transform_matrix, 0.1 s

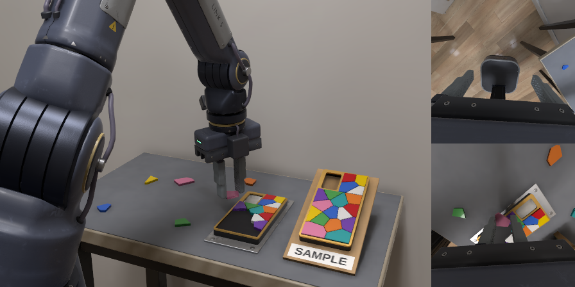R 288 -524 54, 3 -7 -100, 13 -99 8, 27. L 445 -8 251, 0 0 -100, 0 -100 0, 110. Base. Camera -485 -191 437, 88 -35 -33, -37 -93 0
right matrix: 0.991 0.129 0.027 0.288 0.131 -0.989 -0.073 -0.524 0.018 0.076 -0.997 0.054; gripper: 0.027
left matrix: 1.000 0.000 -0.002 0.445 0.000 -1.000 0.002 -0.008 -0.002 -0.002 -1.000 0.251; gripper: 0.110
base: 0.000 0.000 0.000

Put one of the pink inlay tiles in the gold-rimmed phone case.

right matrix: 0.966 0.258 0.024 0.259 0.259 -0.963 -0.080 -0.531 0.002 0.083 -0.997 0.043; gripper: 0.022
left matrix: 1.000 0.000 -0.001 0.446 0.000 -1.000 0.001 -0.007 -0.001 -0.001 -1.000 0.251
